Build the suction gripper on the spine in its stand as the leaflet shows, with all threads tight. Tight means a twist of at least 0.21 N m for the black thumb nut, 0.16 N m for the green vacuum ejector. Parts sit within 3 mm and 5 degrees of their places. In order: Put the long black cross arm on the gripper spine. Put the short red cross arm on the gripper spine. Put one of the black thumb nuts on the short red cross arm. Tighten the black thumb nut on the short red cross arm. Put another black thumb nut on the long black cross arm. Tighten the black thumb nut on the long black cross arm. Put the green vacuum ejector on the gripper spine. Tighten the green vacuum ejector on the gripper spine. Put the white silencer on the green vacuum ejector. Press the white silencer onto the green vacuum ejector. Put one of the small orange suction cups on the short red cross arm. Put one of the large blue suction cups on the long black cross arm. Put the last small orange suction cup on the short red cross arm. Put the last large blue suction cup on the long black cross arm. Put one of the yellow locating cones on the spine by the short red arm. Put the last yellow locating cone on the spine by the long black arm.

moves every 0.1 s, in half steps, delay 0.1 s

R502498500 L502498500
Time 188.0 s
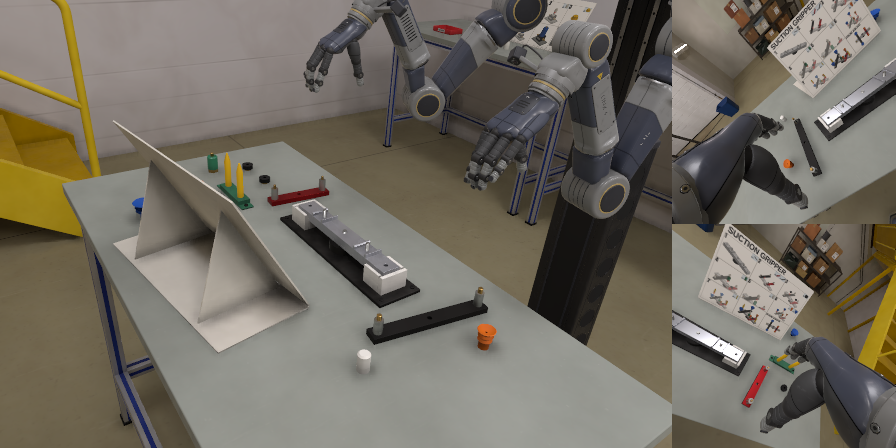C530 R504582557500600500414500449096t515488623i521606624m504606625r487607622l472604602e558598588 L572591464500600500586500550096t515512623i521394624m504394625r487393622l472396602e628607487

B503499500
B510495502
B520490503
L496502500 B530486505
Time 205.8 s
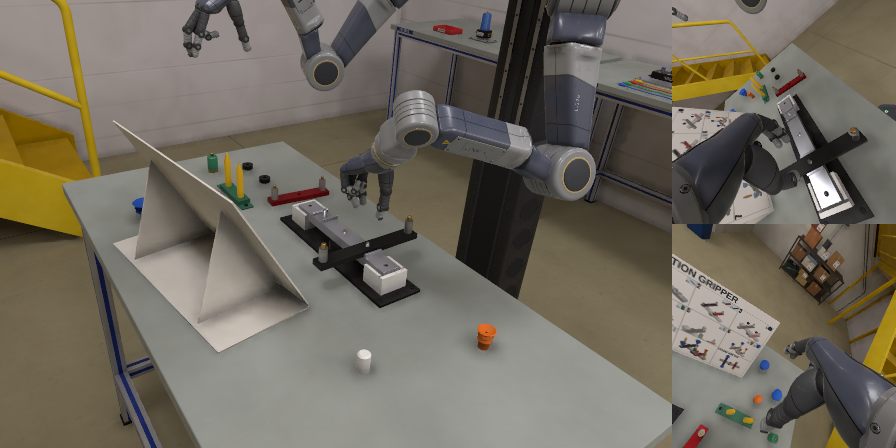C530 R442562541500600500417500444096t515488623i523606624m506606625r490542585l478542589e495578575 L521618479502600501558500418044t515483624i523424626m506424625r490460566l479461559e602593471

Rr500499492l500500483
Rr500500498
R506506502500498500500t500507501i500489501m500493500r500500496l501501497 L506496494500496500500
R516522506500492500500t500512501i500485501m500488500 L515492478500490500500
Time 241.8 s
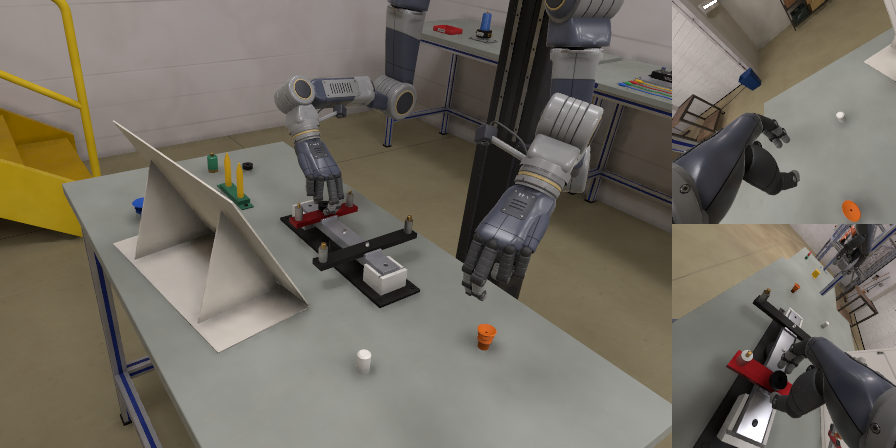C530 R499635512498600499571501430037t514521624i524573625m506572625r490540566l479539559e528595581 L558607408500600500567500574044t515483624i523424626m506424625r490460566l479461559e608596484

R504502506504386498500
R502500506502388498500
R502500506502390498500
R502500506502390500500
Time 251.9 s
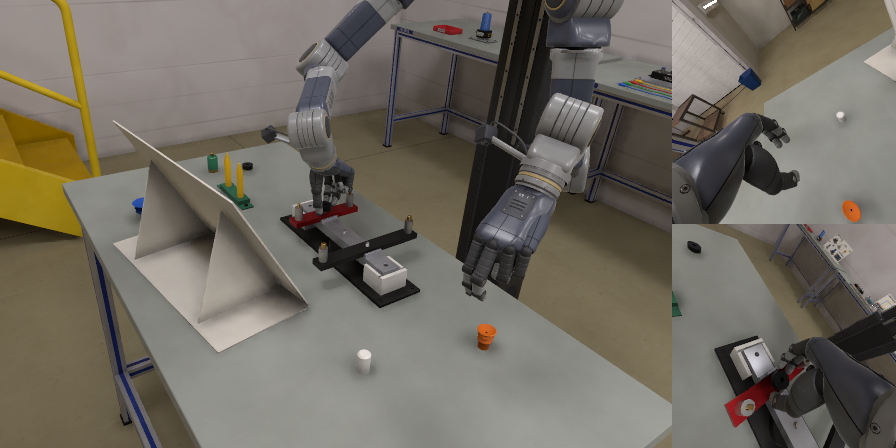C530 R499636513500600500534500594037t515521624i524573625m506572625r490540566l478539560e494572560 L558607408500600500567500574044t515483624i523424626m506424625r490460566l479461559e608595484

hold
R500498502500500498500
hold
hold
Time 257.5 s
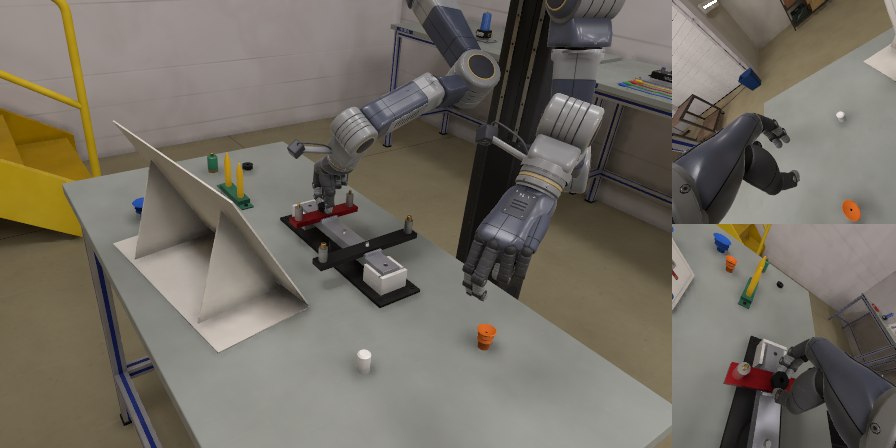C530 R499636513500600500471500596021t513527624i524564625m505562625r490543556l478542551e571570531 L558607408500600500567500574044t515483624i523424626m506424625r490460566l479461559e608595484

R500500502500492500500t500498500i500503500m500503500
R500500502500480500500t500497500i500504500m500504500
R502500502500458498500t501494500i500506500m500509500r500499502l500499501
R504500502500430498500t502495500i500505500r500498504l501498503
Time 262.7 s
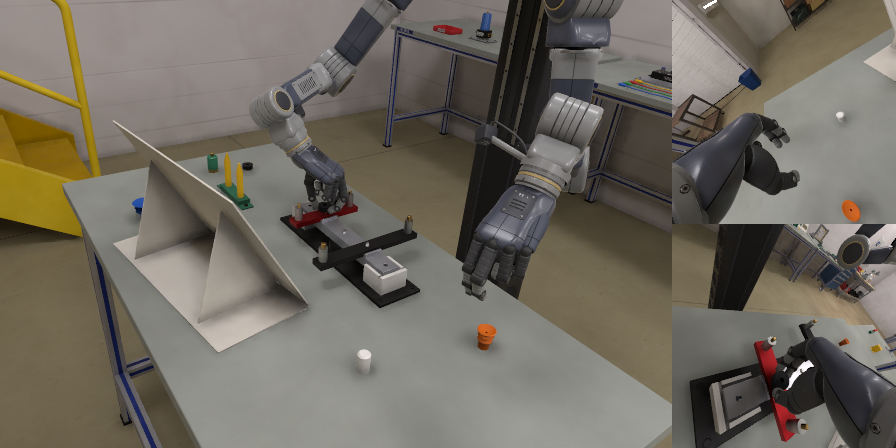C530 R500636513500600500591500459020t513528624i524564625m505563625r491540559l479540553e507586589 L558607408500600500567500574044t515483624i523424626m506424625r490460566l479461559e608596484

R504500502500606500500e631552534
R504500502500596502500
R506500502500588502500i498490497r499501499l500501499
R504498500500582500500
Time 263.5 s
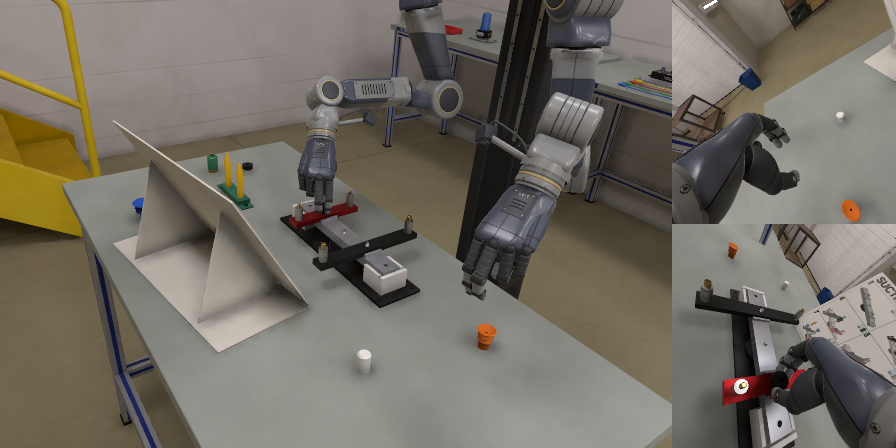C530 R499636513501600499476499403020t515528624i523564625m505562625r490542556l478541551e572590569 L558607408500600500567500574044t515483624i523424626m506424625r490460566l479461559e608595484

R504500502502588500500e604418413
R504500502502578502500e581408404
R504500502502572502500
R504500502504570500500e540408421
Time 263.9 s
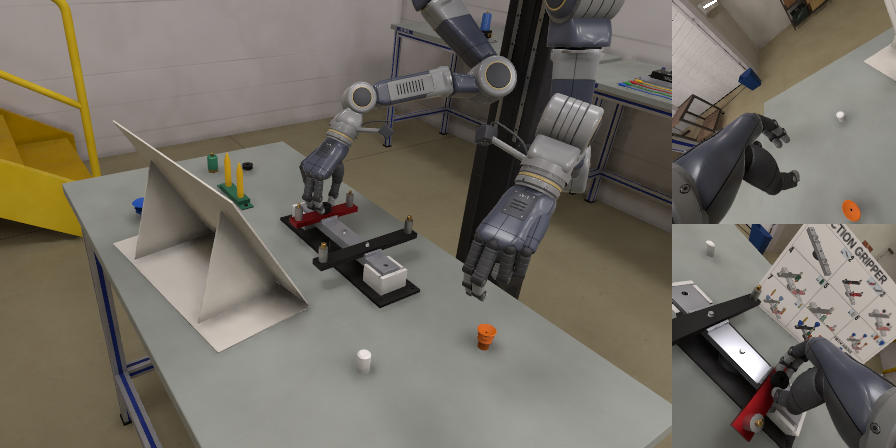C530 R499636513501600499428500430020t515528624i524564625m505562625r490542556l478541551e588576554 L558608408500600500567500574044t515483624i523424626m506424625r490460566l479461559e608596484

R504500502504570500500e524412431
R502500502502568502500e508402418
R502500500500558502500t502521494m501492497r500501500e490402416
R502500500500546500500e487438448
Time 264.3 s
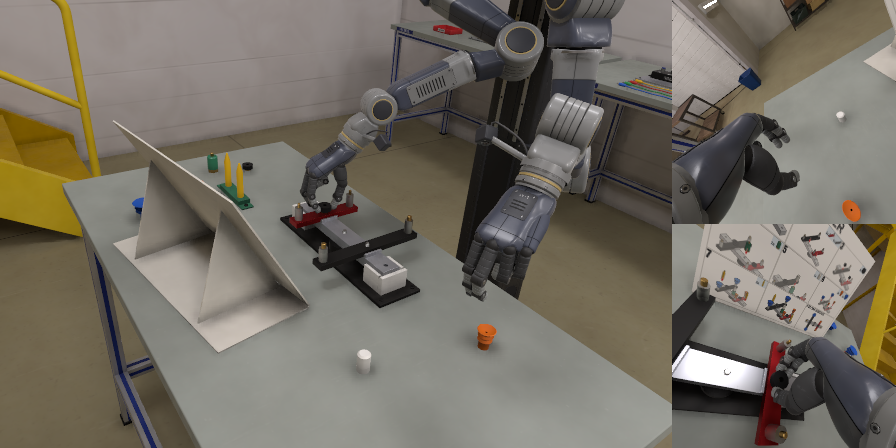C530 R499636513500600500402500479020t515528624i524565625m506562625r490543556l478541551e593551533 L558607408500600500567500574044t515483624i523424626m506424625r490460566l479461559e608595484

R502500500500540500500e494478482
R502500500502540500500e500498498
R502500500502540500500e500516508
R502502500500548500500e499542524
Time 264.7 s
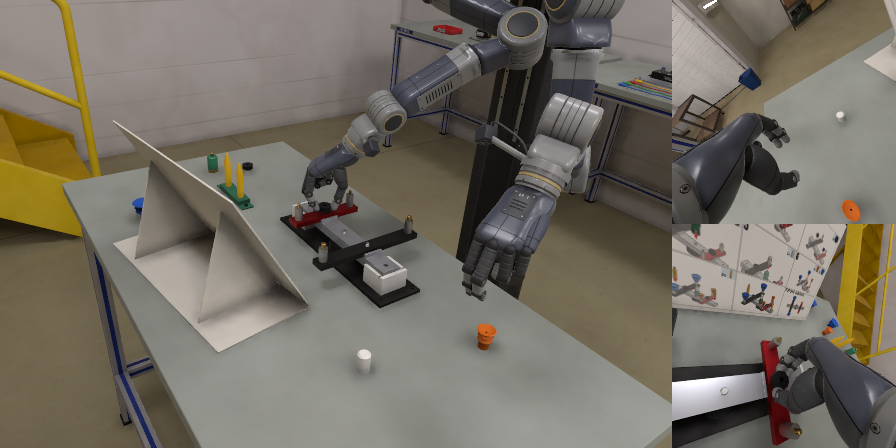C530 R499636513501600500400501506020t514529624i524564625m507563625r490543556l478541551e592549531 L558607408500600500567500574044t515483624i523424626m506424625r490460566l479461559e608596484

R500500500500566500500e487566532
R500500500502582500500e465572521
R500500500502596500500e440568502
R500502502500604500500e421546476
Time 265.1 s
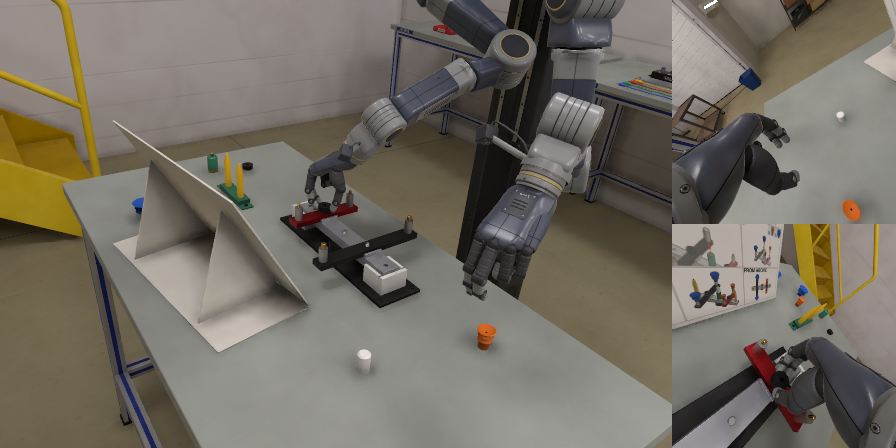C530 R500636513500600499423500564020t513529624i524564625m507563625r490543556l478541551e586564535 L558607408500600500567500574044t515483624i523424626m506424625r490460566l479461559e608596484

R500502502500596500500t506521493e421524464
R500500502502578498500
R500500504502546498500
R498500504500518500500
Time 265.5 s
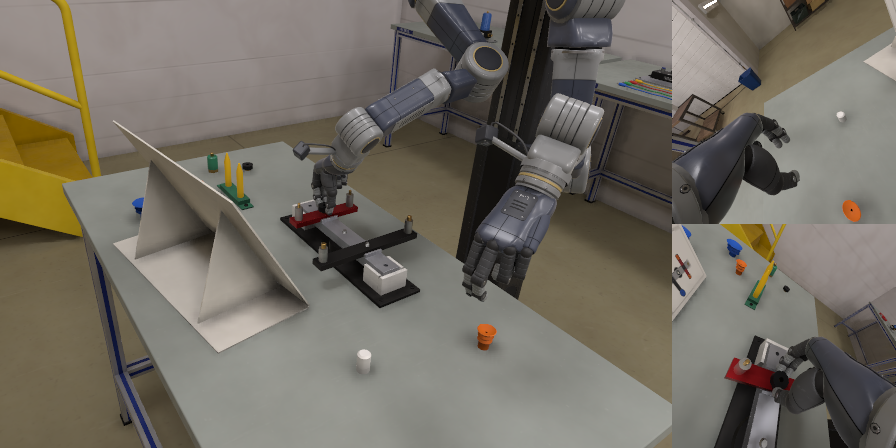C530 R500636513500600500468500595020t514529624i524564625m507563625r490543556l478541551e574566529 L558608408500600500567500574044t515483624i523424626m506424625r490460566l479461559e608596484

hold
hold
Rt505523492i498489496m499490496
Rt506528489i498486495m499488495e496516510
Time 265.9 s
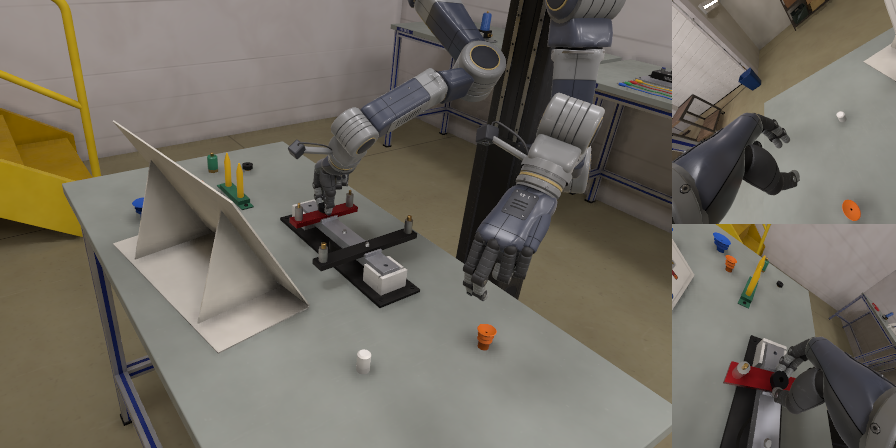C530 R500636513499600500472500596020t514529624i524564625m507563625r490543556l478541551e572565527 L558607408500600500567500574044t515483624i523424626m506424625r490460566l479461559e608596484

Rt506529489m499487495e493526520
Rt506527490e491528522
R498500504500498500500t503513496i499493498m500494498
R500500504500494498500t500499500i500501500m500501500
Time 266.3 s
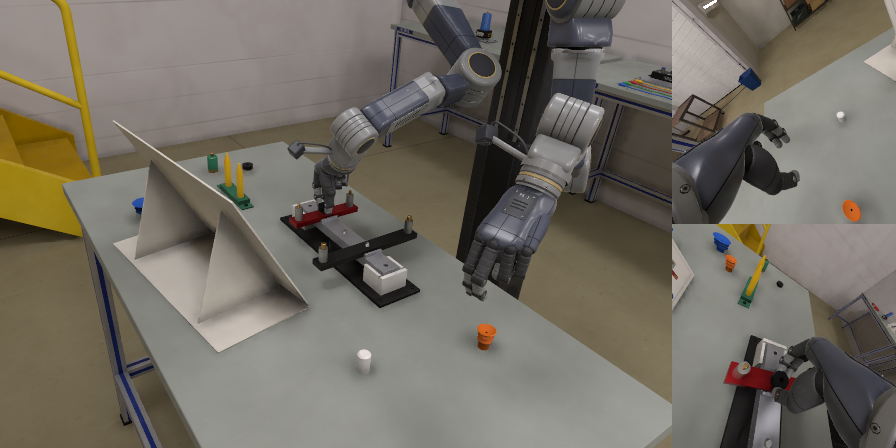C530 R500636513499600500472500596020t514529624i524564625m506562625r490543556l478541551e571569530 L558607408500600500567500574044t515483624i523424626m506424625r490460566l479461559e608595484

Rt500499500i500502500m500502500
R500502502500494500500t500498500i500503500m500503500
R500500504500476500500t500497500i500504500m500504500e513518524
R500500504500450500500t501494500i500506500m500508500r500499502l500499501
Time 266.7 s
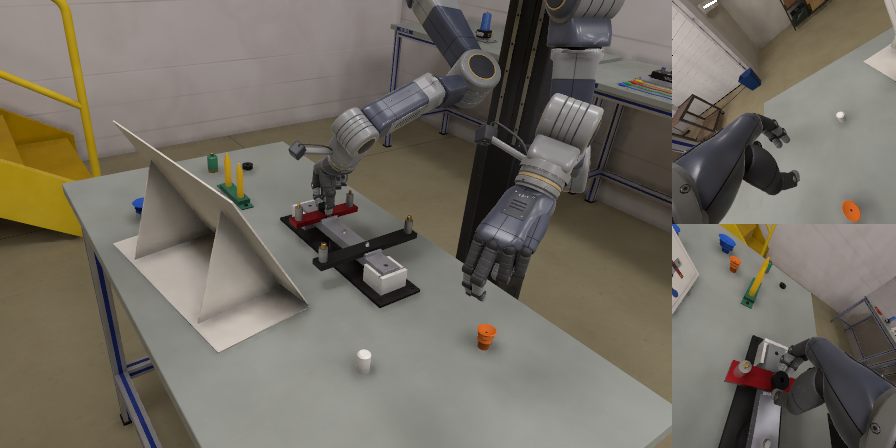C530 R499636513500600500463500593027t514525624i524568625m506566625r490543556l478541551e573571533 L558608408500600500567500574044t515483624i523424626m506424625r490460566l479461559e608595484

R502500504500424500500t501496500i500504500m501507500r500497504l501497503
R504498504500404500500r500497504l500498505
R502498504500392500500r500499505
R500500504500388500500r500500504l501500503
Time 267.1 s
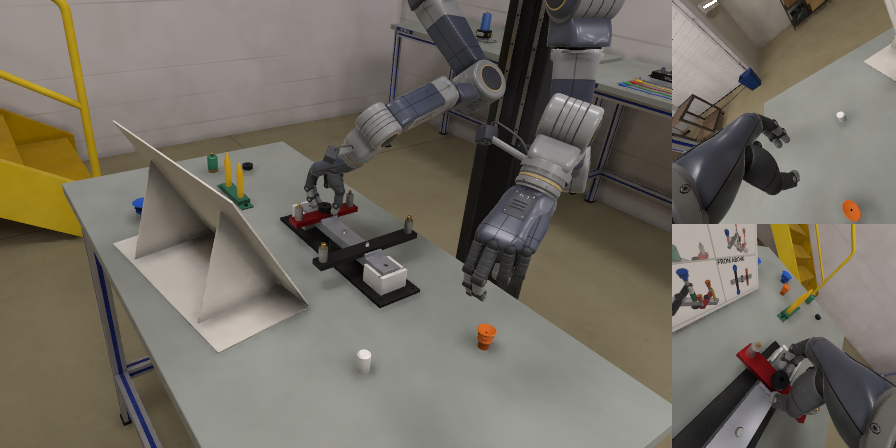C530 R500637513500600500418500558036t515521624i524572625m506573625r490540560l478539555e580578547 L558607408500600500567500574044t515483624i523424626m506424625r490460566l479461559e608595484

R498500504500394500500r500501503l501500502e486550634
R498498500500406500500r500500502
R500496500500414500500r500500502l500500502
R504498500500414498500
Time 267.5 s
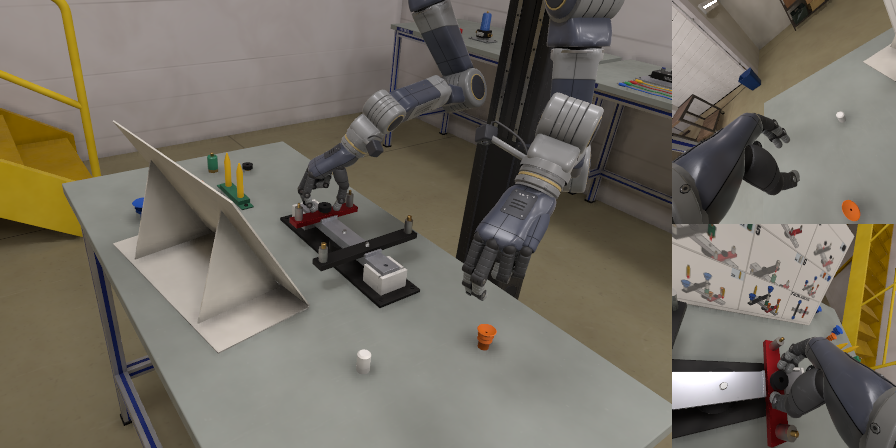C530 R499636513500600500402500478036t515521624i524572625m507573625r490540565l479539558e577589578 L558607408500600500567500574044t515483624i523424626m506424625r490460566l479461559e608595484

R504500502500410498500
R502500504500410500500r500500501
R502500504500410500500
R502500502498408498500
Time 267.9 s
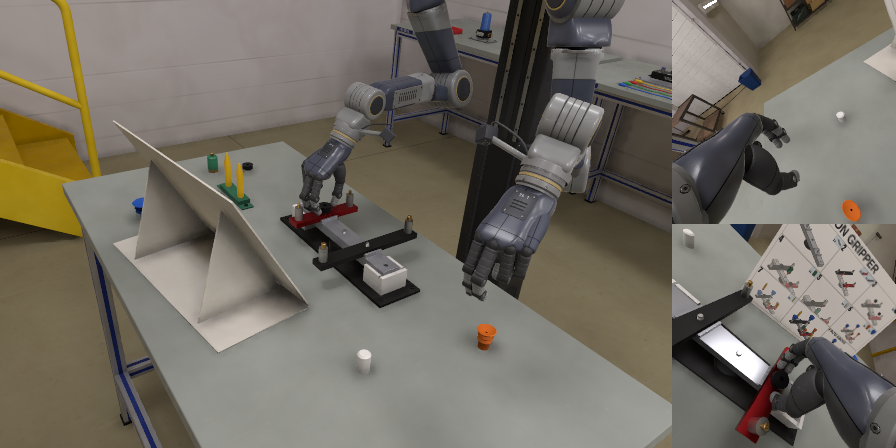C530 R499636513500600501437501422036t515521624i524572625m507573625r490540566l479539559e570591588 L558607408500600500567500574044t515483624i523424626m506424625r490460566l479461559e608595484

R502500502498402498500
R504502502500396498500
R504502502500390498500
R504502502500386498500
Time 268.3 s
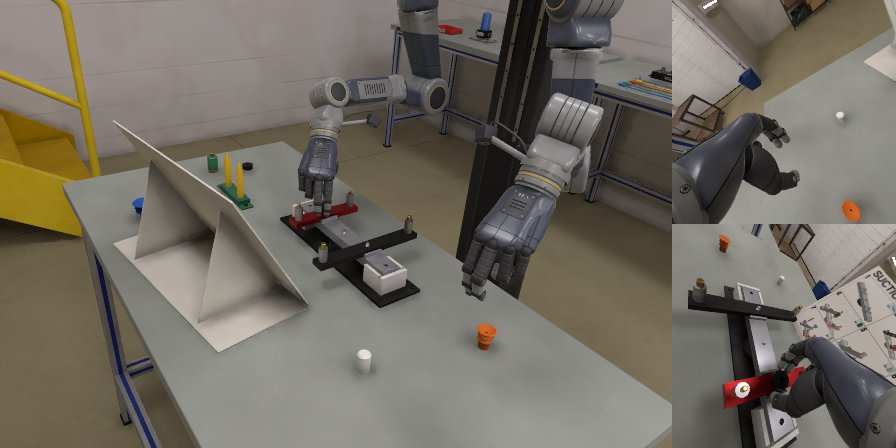C530 R499636513499600500509500400036t515521624i524572625m507573625r490540566l479539559e553596586 L558607408500600500567500574044t515483624i523424626m506424625r490460566l479461559e608595484

R504500504500386498500
R504502506502386498500e375492477
R504502506502386498500
R502504508502386498500
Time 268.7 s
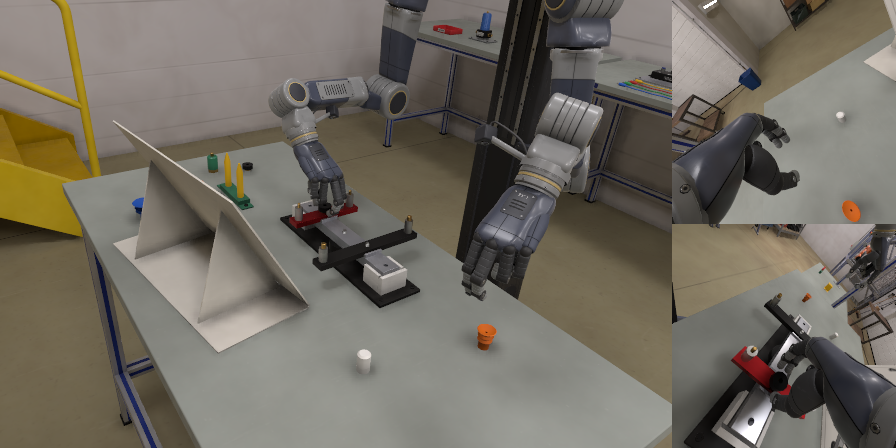C530 R499636512499600499574500433036t515521624i524572625m507573625r490540566l479539559e534596582 L558607408500600500567500574044t515483624i523424626m506424625r490460566l479461559e608595484

R502502506502386498500
R502502506502386500500
R502500506502388500500
R502498504502388500500
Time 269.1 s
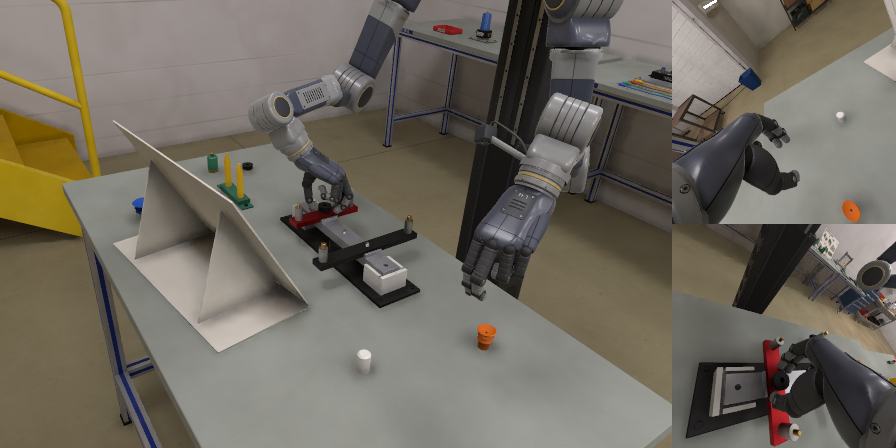C530 R500637513500600500597500523036t515521624i524572625m507573625r490540566l479539559e509587570 L558607408500600500567500574044t515483624i523424626m506424625r490460566l479461559e608596484

R500498502500388500500e437450456
R500500502500390500500e435444464
R498500504500404500500e449450471
R502498504500422500500e461458475
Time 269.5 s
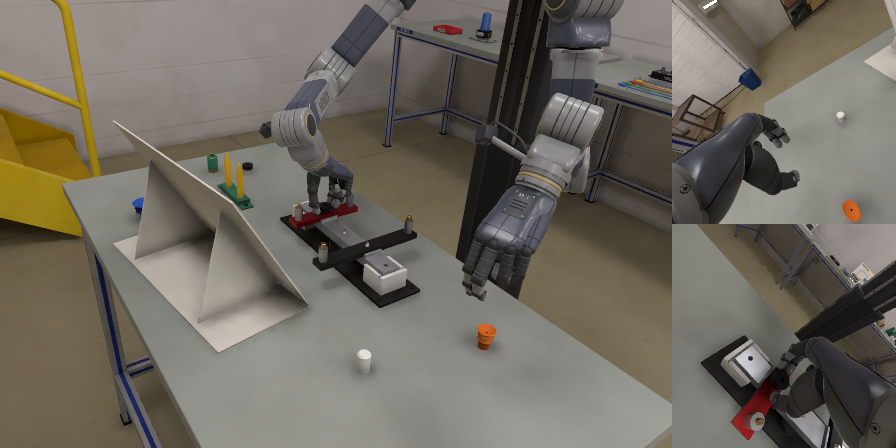C530 R499636513500600500551500586036t515521624i524572625m507573625r490540566l479539559e497576562 L558607408500600500567500574044t515483624i523424626m506424625r490460566l479461559e608595484

R502498504500454500500
R502500504502484498500
hold
R500500502500500500500
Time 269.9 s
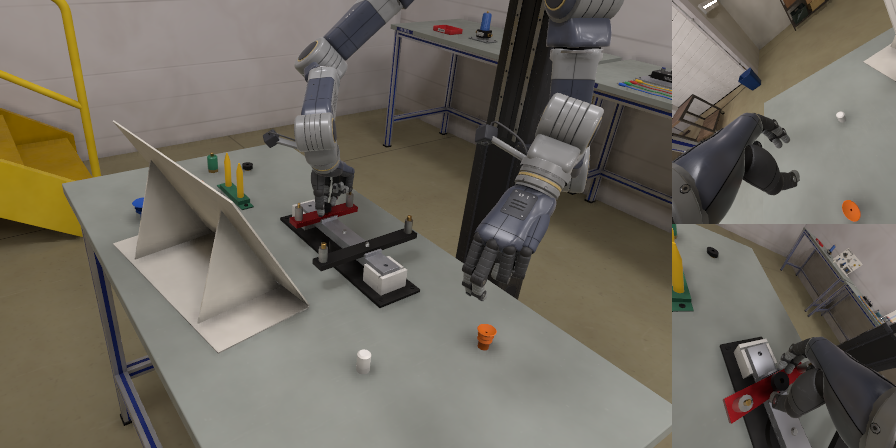C530 R500636513500600501531499595036t515521624i524572625m507573625r490540566l479539559e494573560 L558607408500600500567500574044t515483624i523424626m506424625r490460566l479461559e608595484

R500498502t500502500i500499500m500498500e494494500
R502498502498502500500t500505500i500497500m500495500e492492500
R502496502498506500500e492492500
R500498504500506500500t500504500i500497500m500495500e492492500
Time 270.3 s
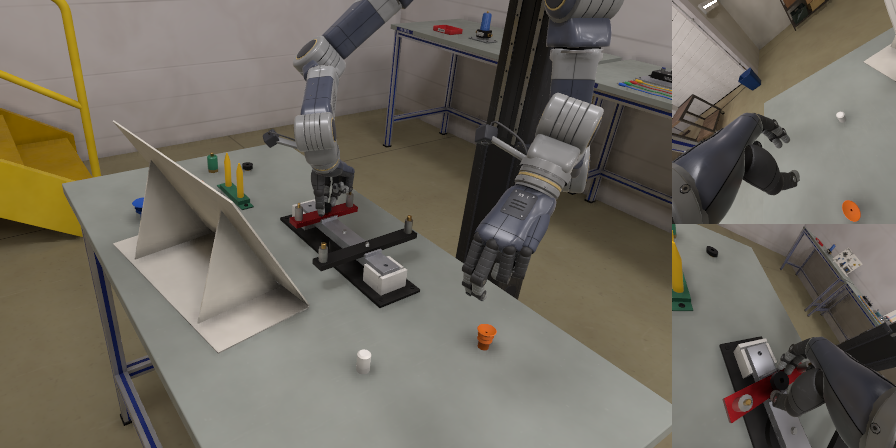C530 R500636513500600500533500594029t515525624i524569625m507569625r490540566l479539559e493572560 L558607408500600500567500574044t515483624i523424626m506424625r490460566l479461559e608595484

R500498504500506500500t500504500i500497500m500495500e492492498
R502498502500506500500t500499500i500497501m500495500e492492498
R502500502500506500500i500497501m500495500e492490498
R500500504500526500500i500496500m499500500e486488504
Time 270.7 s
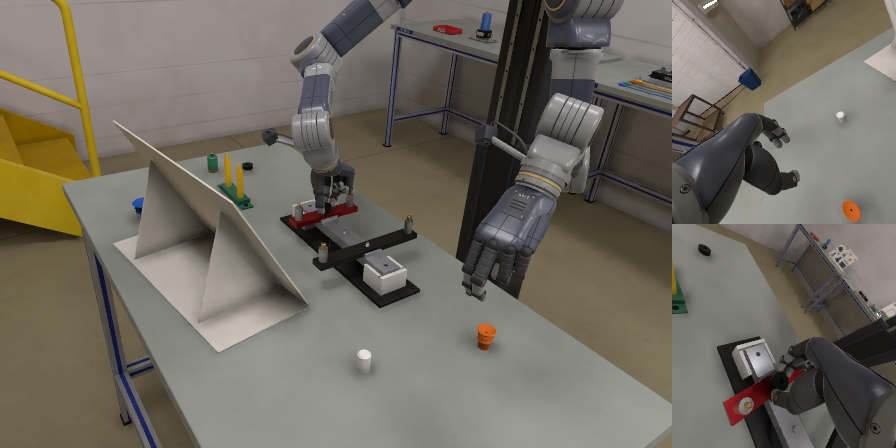C530 R500636513500600500536500593026t514525624i524566626m507564626r490540566l479539559e492571560 L558608408500600500567500574044t515483624i523424626m506424625r490460566l479461559e608596484

R500500504500552500500i500494500m500501500
R500500502500580500500i500494500e501514536
R502500502500600500500t501504499i500499499m500498499
R504500502498610500500t501511498i499496498m500494498r500500498l500501499
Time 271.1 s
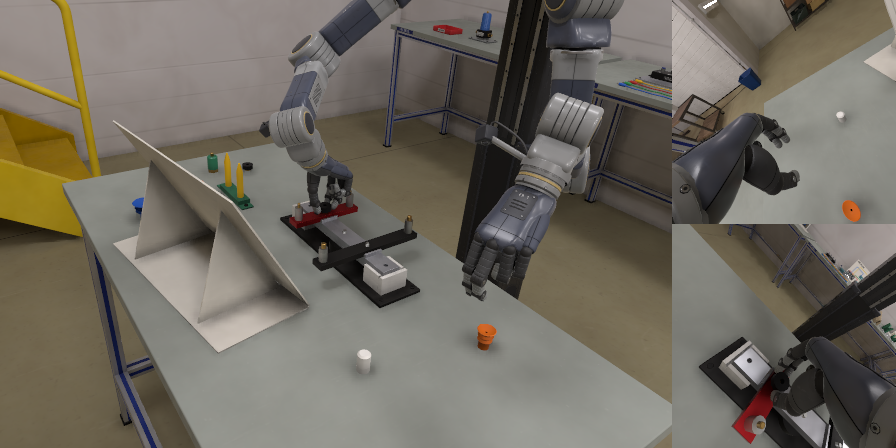C530 R500636514500600501574500567025t514524624i524562626m506565626r490540566l479539559e490571564 L558607408500600500567500574044t515483624i523424626m506424625r490460566l479461559e608596484

R504500500498612500500t502517496i498493497m499490496r500500497l501500497e532544581
R502498500500612500500t502517495i498492497l501500497
R502498500500612500500t501514496i499493498r500500497l501500497
R502500500500614500500t501513497i499494498m500492497r500500497
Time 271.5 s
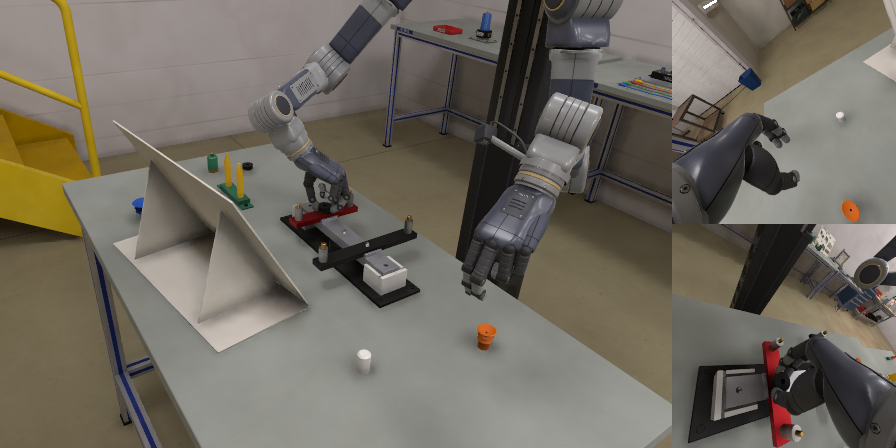C530 R500636513500600500599500489021t515527624i524562625m506564625r490540563l479539556e497580581 L558607408500600500567500574044t515483624i523424626m506424625r490460566l479461559e608596484

R500500500500612500500t501515497i499493498m500491497r500500497l500500498
R500500500500606500500t501517495i498492497m500490496r500500497l500500498
R500500500500598502500t501519495i498491497m500489496l500500498
R500500500502590502500t501519494r500501497l500501498
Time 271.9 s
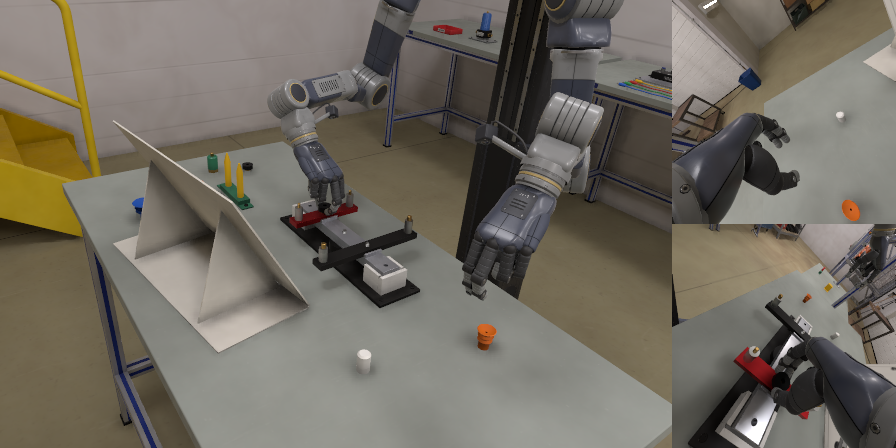C530 R500636513500600500552499415020t515528624i524562625m506564625r491540559l479539553e532595591 L558607408500600500567500574044t515483624i523424626m506424625r490460566l479461559e608596484

R498498500500584500500
R498498500500580500500r499501498l500501499
R498500500502584502500
R498500502502594502500
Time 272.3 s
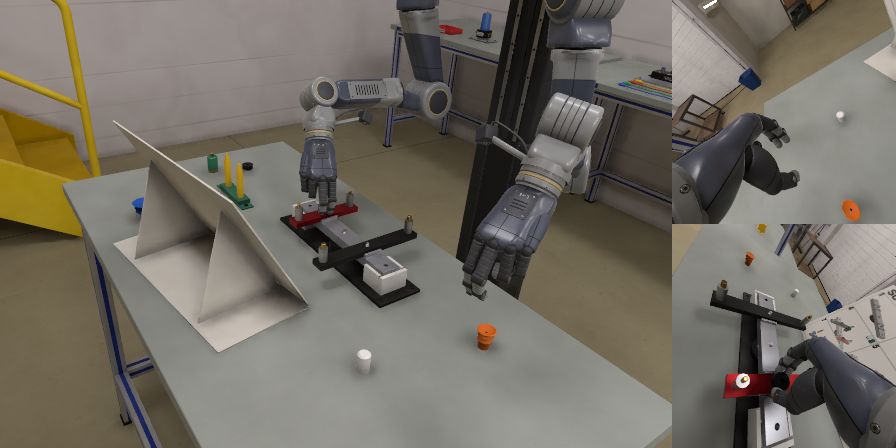C530 R500636512501600500491500400020t516527624i524561625m507564625r490541557l479541552e566593573 L558607408500600500567500574044t515483624i523424626m506424625r490460566l479461559e608596483

R498500504502596502500r500501499l500501499e622426415
R500500504502584502500e598416413
R500500506502574500500t499516495i499492497m499491496r500502499e577408406
R500500506502572500500t499512497i499494498m499492497e556406409
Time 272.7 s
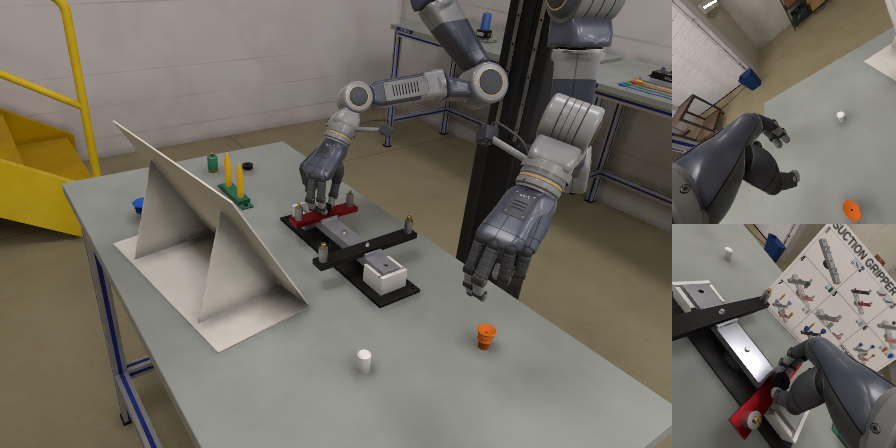C530 R499636512501600500432500427020t515528624i524562625m506564626r490542556l478542551e588575554 L558608408500600500567500574044t515483624i523424626m506424625r490460566l479461559e608595484

R500500508502574502500t499513496e540410423
R500500508502574502500e522404419
R500500508502568502500t499516496i498492498m500490496e497384398
R500500506502554500500t499517495i498491497m500489495e484408420
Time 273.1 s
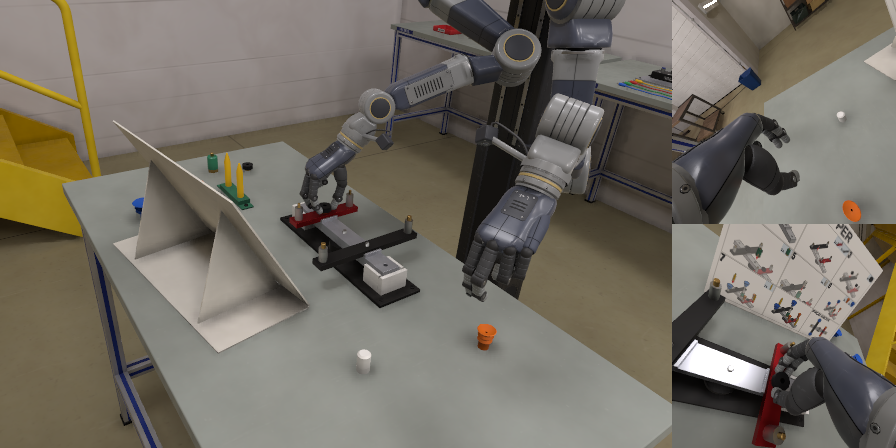C530 R499636513500600500405500467021t515528624i524562625m506564626r490543556l478542551e594560541 L558608408500600500567500574044t515483624i523424626m506424625r490460566l479461559e608596484

R502500506500544500500t499518494i498490497e491460468
R502500506500540500500t500519494i498491497e498492494
R502500506500538500500t500517495i498493498e498504500
R502500506502540500500t500518494i498492497m499488495e500520510
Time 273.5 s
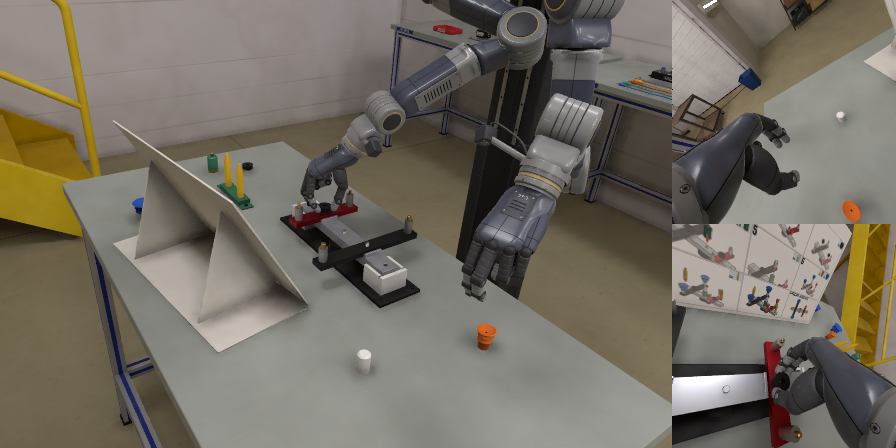C530 R499636513500600499400500504020t514528624i524562625m507564625r490543556l478542551e592549531 L558607408500600500567500574044t515483624i523424626m506424625r490460566l479461559e608596484

R502502506502552498500e497548526
R502500506500572500500i499491497e483570532
R502500506500586500500e461572519
R502500506500598500500e434566498
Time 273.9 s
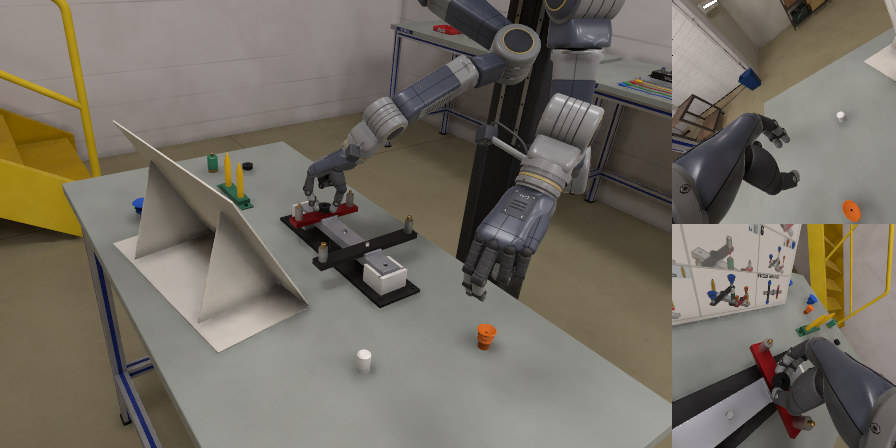C530 R499636513500600500414500552020t514527624i524561625m506564625r490543556l478542551e589561536 L558607408500600500567500574044t515483624i523424626m506424625r490460566l479461559e608596484

R504502506500604498500e419538470
R504500506500594498500e423516458
R504500504500574498500
R504500504500540498500
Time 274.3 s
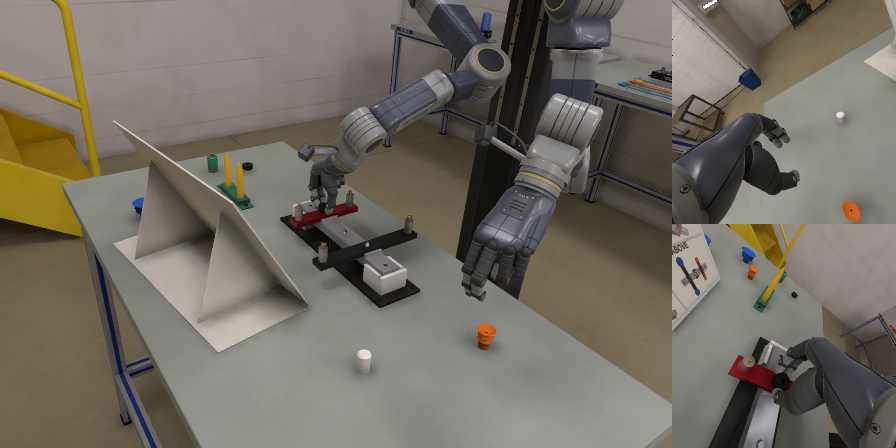C530 R499637513499600500466499594020t514527624i524561625m506564625r490543556l478542551e573566529 L557608408500600500567500574044t515483624i523424626m506424625r490460566l479461559e608596484

hold
hold
Rt502519495i498493498
Rt502523493i498491497m499487495
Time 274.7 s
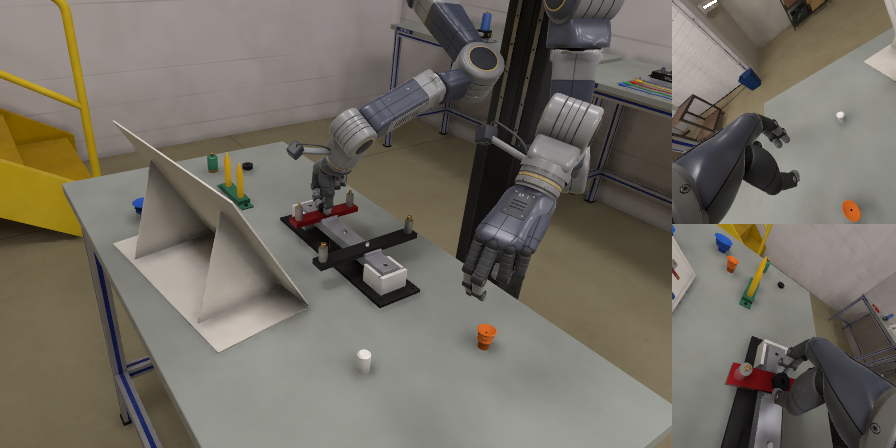C530 R499637513500600500471500596020t514527624i524561625m506564625r490543556l478542551e572565527 L558607408500600500567500574044t515483624i523424626m506424625r490460566l479461559e608596484

Rt503527491i498489497m499485494e496512510
R504500502500502500500t502527490i498489496e494524518
R504500504500500500500t502523492i498490496m500487494e493528520
Rt500510498i499496499m500494498e496520516
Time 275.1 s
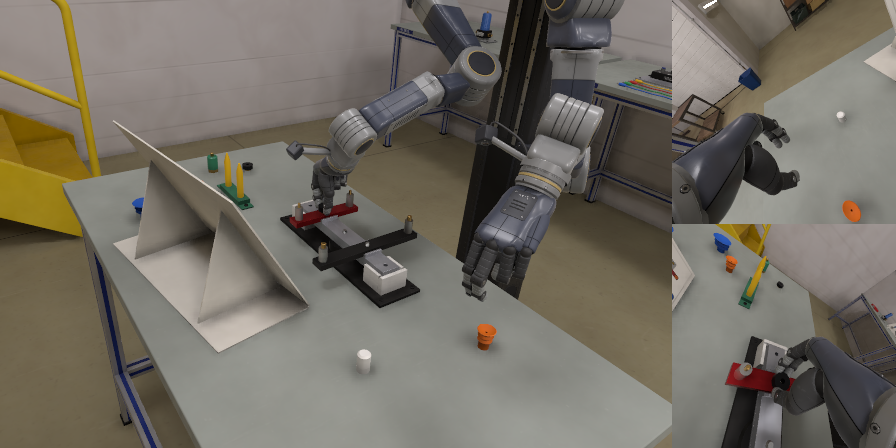C530 R499637513500600501472499596020t515528624i525561625m506564625r490543556l478542551e571569530 L558608408500600500567500574044t515483624i523424626m506424625r490460566l479461559e608596484

R504500504498496498500t500499500i500501500m500501500
R502500502498494500500t499498500i500502500m499502500
R502500502500490500500t499497500i500503500m500503500
R502500502500472500500t499497500i500504500m500504500
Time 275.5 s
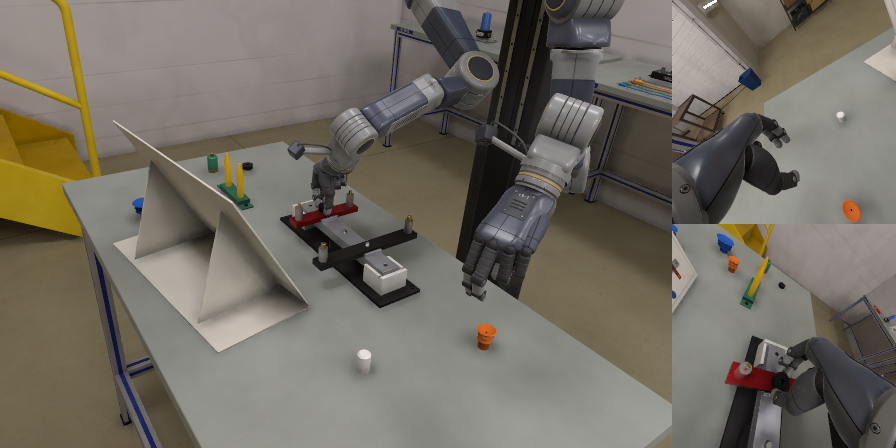C530 R499637513500600500469500595024t515525624i525563625m506566625r490543556l478542551e571570532 L558607408500600500567500574044t515483624i523424626m506424625r490460566l479461559e608596484

R502500502498448500500t500495500i500509500m500506500r500498504l500499503
R502500504498422500500t500497500i499508500r500499503
R502500504500402500500i499505500r500498506l501498506
R500500504500394500500r500500504
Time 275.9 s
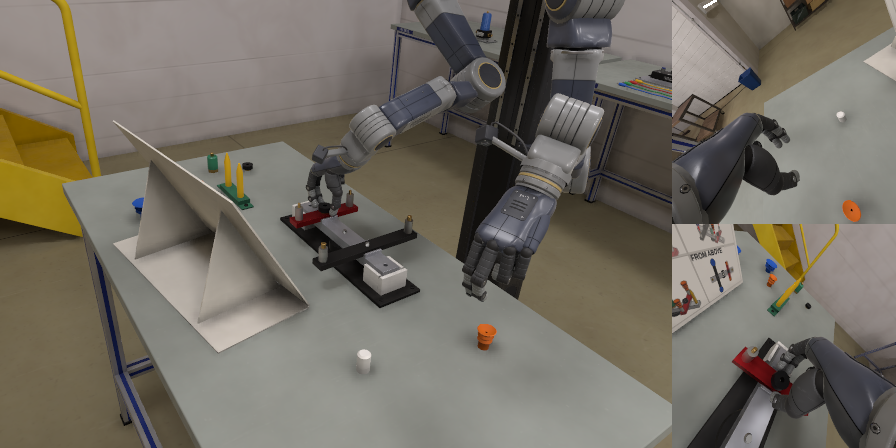C530 R500637513500600500423500564036t514521624i524572625m506572625r490541560l478540555e580578548 L558608408500600500567500574044t515483624i523424626m506424625r490460566l479461559e608596484

R500498504500392500500r500500504l500500503
R498498504500398500500r500500502l500500502e485546628
R498498502500406500500r500500502l500500502
R500498500500410500500
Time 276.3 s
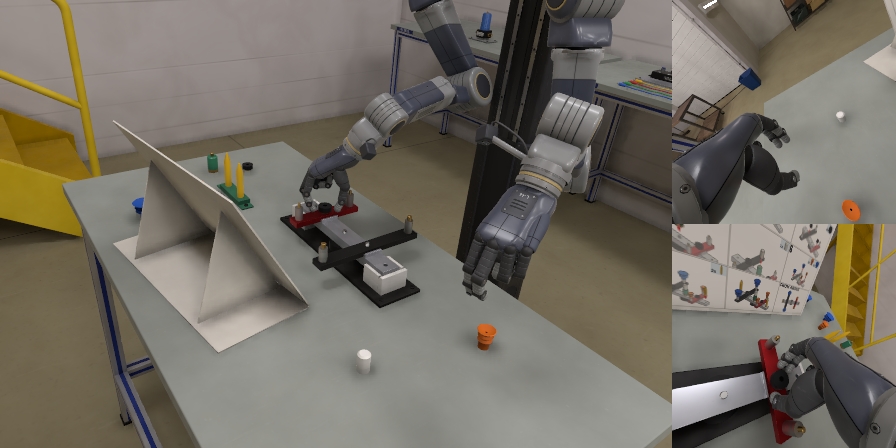C530 R499637514500600500400500493037t514521624i524573625m506572625r490541564l478539559e578588575 L558607408500600500567500574044t515483624i523424626m506424625r490460566l479461559e608595484

R504500500500410500500r500499501
R504500502500408500500r500499501
R502498504500406498500
R500498502500408498500r500500501
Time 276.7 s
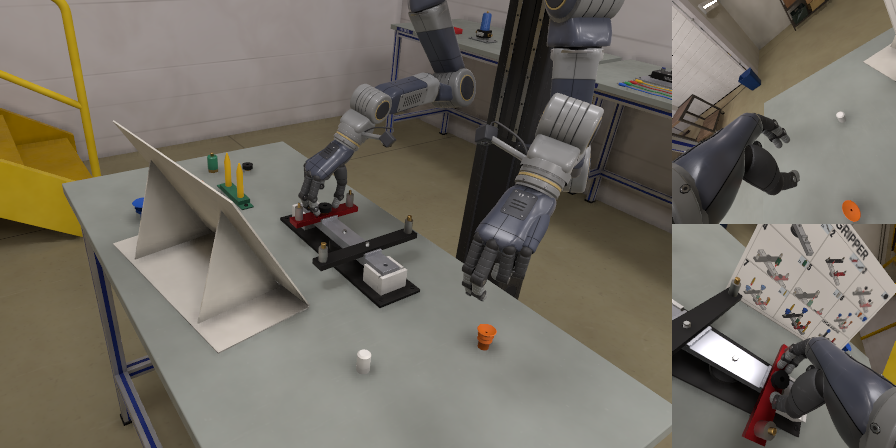C530 R499637513500600501428501431037t514521624i524573625m506572625r490540565l478539559e572591587 L558607408500600500567500574044t515483624i523424626m506424625r490460566l479461559e608595484

R502500502500406498500
R504502502500400498500
R504500502498394498500
R504502502498390498500
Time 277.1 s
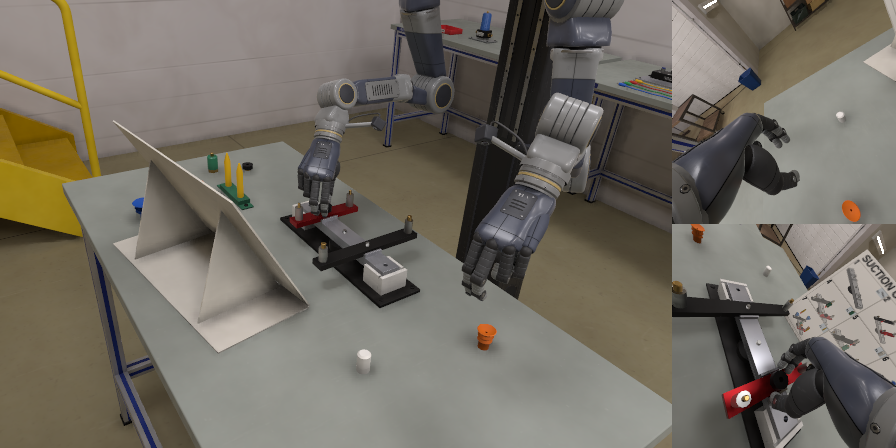C530 R499636513499600500493500400037t514521624i524573625m506572625r490541566l478539559e557595587 L558607408500600500567500574044t515483624i523424626m506424625r490460566l479461559e608595484

R504502504500390498500
R504502504502390498500
R504502506502390498500e377492477
R504502506502390498500
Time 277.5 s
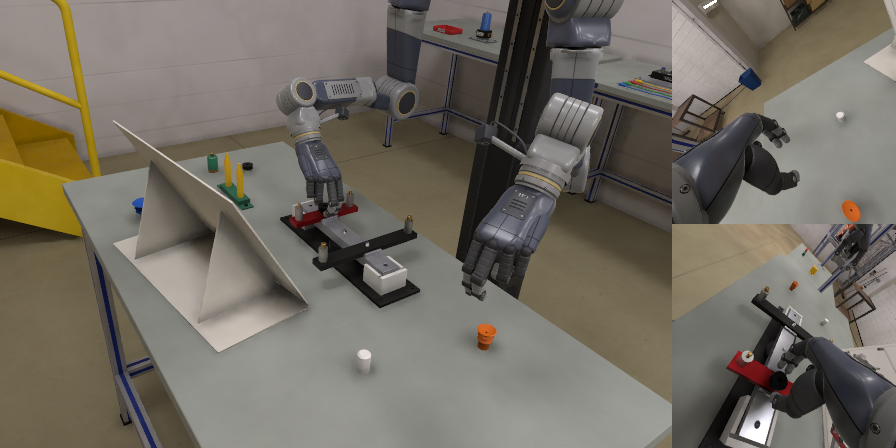C530 R500636512499600499569500427037t514521624i524573625m506572625r490541566l478539559e533596581 L558607408500600500567500574044t515483624i523424626m506424625r490460566l479461559e608595484

R502502508502390498500
R504502506502390498500
R504502506502400500500
R502500504502418500500
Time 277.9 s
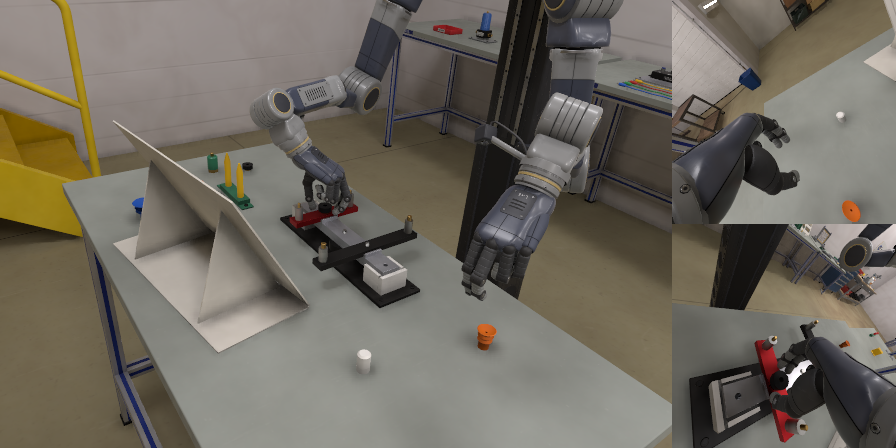C530 R500637513500600499600500499037t514521624i524573625m506572625r490541566l478539559e513589573 L558607408500600500567500574044t515483624i523424626m506424625r490460566l479461559e608596484

R500498504502446500500
hold
R500500504500496500500
hold
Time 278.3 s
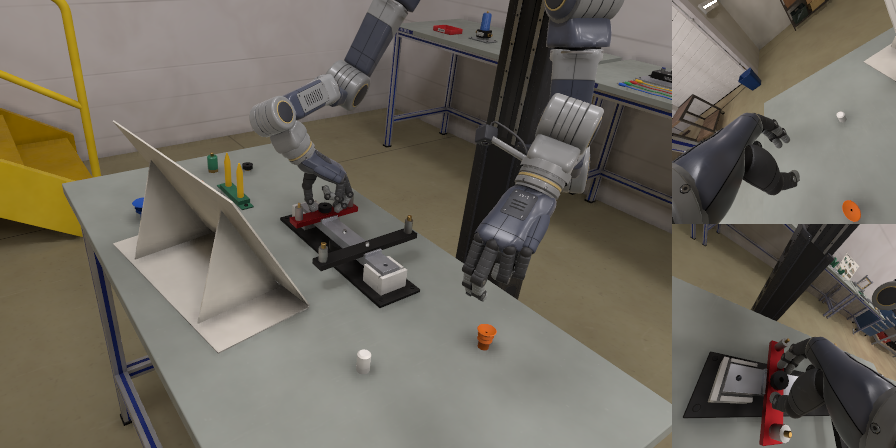C530 R500637513500600500597500523037t514521624i524573625m506572625r490541566l478539559e509587570 L558607408500600500567500574044t515483624i523424626m506424625r490460566l479461559e608596484

hold
R502500502
hold
R504500502
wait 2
